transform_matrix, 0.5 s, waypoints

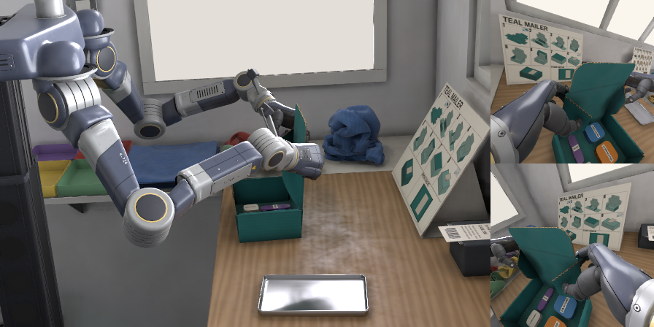R 568 -41 175, -8 78 -62, 99 13 4, 29, tips 15 22 124, 23 67 125, 6 65 125, -10 40 66, -22 39 60. L 569 127 174, -11 -78 -62, -98 17 -4, 31, tips 14 -22 124, 24 -71 126, 6 -66 126, -10 -40 66, -21 -39 60. Base. Camera 340 -1722 810, 6 94 -34, 99 -8 -6
right matrix: -0.112 0.990 -0.082 0.568 0.614 0.133 0.778 -0.041 0.781 0.037 -0.623 0.175; gripper: 0.029; thumb: 0.015 0.022 0.124; index: 0.023 0.067 0.125; middle: 0.006 0.065 0.125; ring: -0.010 0.040 0.066; little: -0.022 0.039 0.060
left matrix: -0.137 -0.984 -0.110 0.569 -0.604 0.171 -0.778 0.127 0.785 -0.040 -0.618 0.174; gripper: 0.031; thumb: 0.014 -0.022 0.124; index: 0.024 -0.071 0.126; middle: 0.006 -0.066 0.126; ring: -0.010 -0.040 0.066; little: -0.021 -0.039 0.060
base: 0.000 0.000 0.000

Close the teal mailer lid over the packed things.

right matrix: -0.111 0.991 -0.081 0.568 0.614 0.132 0.778 -0.041 0.781 0.037 -0.623 0.175; gripper: 0.000; thumb: 0.019 0.061 0.109; index: 0.021 0.049 0.119; middle: 0.005 0.046 0.116; ring: -0.010 0.040 0.064; little: -0.021 0.039 0.057
left matrix: -0.136 -0.985 -0.110 0.569 -0.604 0.170 -0.778 0.127 0.785 -0.040 -0.618 0.174; gripper: 0.000; thumb: 0.018 -0.061 0.111; index: 0.021 -0.046 0.117; middle: 0.005 -0.045 0.116; ring: -0.010 -0.040 0.061; little: -0.020 -0.040 0.055
